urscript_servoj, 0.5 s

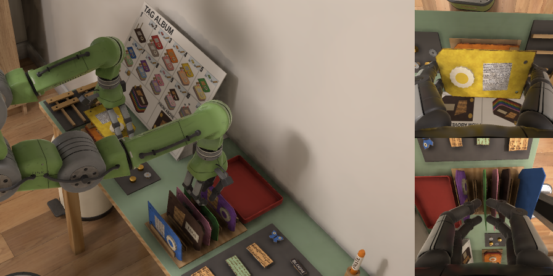R joints 5 2 59 37 138 121 -51, 558 -239 125, 0 0 -100, -100 -7 0, 7, tips 18 -12 146, 18 12 147, -18 12 147, -18 -12 146. L joints -6 0 25 79 47 -130 -34, 491 157 68, 0 0 -100, -7 100 0, 126, tips 18 82 142, 18 -83 140, -18 -83 140, -18 83 140. Torso joints 788. Base. Camera -11 -1001 1239, 43 58 -70, 84 -53 8
servoj([0.0844, 0.0383, 1.0212, 0.6537, 2.4091, 2.1201, -0.8834]) # right
rq_move(240) # right
set_thumb([0.018, -0.012, 0.146]) # right
set_index([0.018, 0.012, 0.147]) # right
set_middle([-0.018, 0.012, 0.147]) # right
set_ring([-0.018, -0.012, 0.146]) # right
servoj([-0.0978, 0.0061, 0.4327, 1.3703, 0.8215, -2.2689, -0.5857]) # left
rq_move(0) # left
set_thumb([0.018, 0.082, 0.142]) # left
set_index([0.018, -0.083, 0.140]) # left
set_middle([-0.018, -0.083, 0.140]) # left
set_ring([-0.018, 0.083, 0.140]) # left
set_torso([0.788])
set_base([0.000, 0.000, 0.0000])

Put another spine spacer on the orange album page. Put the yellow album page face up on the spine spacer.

servoj([-0.0808, 0.0278, 0.4092, 1.3384, 0.8188, -2.2409, -0.6172]) # left
set_thumb([0.018, 0.078, 0.143]) # left
set_index([0.018, -0.079, 0.143]) # left
set_middle([-0.018, -0.078, 0.143]) # left
set_ring([-0.018, 0.078, 0.143]) # left
set_base([0.000, 0.000, -0.0002])
